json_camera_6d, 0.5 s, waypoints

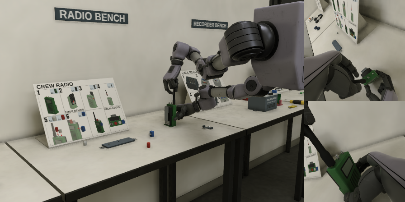R 109 91 1567, -70 59 -40, -59 -16 79, 54, tips 15 13 124, 24 82 126, 5 81 125, -12 43 55, -28 40 51. L 116 -55 1521, 29 89 35, 79 -43 44, 14, tips 15 -32 124, 22 -62 125, 5 -61 125, -11 -40 66, -27 -37 59. Base. Camera 1229, -1 -98 -19
{"right": {"position": [0.109, 0.091, 1.567], "rotation": [-0.405, -0.790, -0.461, -0.590, -0.159, 0.791], "gripper": 0.054, "thumb": [0.015, 0.013, 0.124], "index": [0.024, 0.082, 0.126], "middle": [0.005, 0.081, 0.125], "ring": [-0.012, 0.043, 0.055], "little": [-0.028, 0.040, 0.051]}, "left": {"position": [0.116, -0.055, 1.521], "rotation": [-0.538, -0.146, 0.830, 0.791, -0.427, 0.438], "gripper": 0.014, "thumb": [0.015, -0.032, 0.124], "index": [0.022, -0.062, 0.125], "middle": [0.005, -0.061, 0.125], "ring": [-0.011, -0.040, 0.066], "little": [-0.027, -0.037, 0.059]}, "base": [0.000, 0.000, 0.000]}

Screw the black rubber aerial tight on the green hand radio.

{"right": {"position": [0.109, 0.092, 1.567], "rotation": [-0.405, -0.789, -0.461, -0.590, -0.160, 0.791], "gripper": 0.039, "thumb": [0.017, 0.047, 0.116], "index": [0.026, 0.066, 0.124], "middle": [0.003, 0.064, 0.120], "ring": [-0.012, 0.043, 0.055], "little": [-0.028, 0.040, 0.051]}, "left": {"position": [0.116, -0.054, 1.521], "rotation": [-0.508, -0.150, 0.848, 0.808, -0.426, 0.408], "gripper": 0.006, "thumb": [0.015, -0.036, 0.124], "index": [0.022, -0.057, 0.125], "middle": [0.005, -0.056, 0.125], "ring": [-0.012, -0.040, 0.065], "little": [-0.027, -0.037, 0.060]}, "base": [0.000, 0.000, 0.000]}
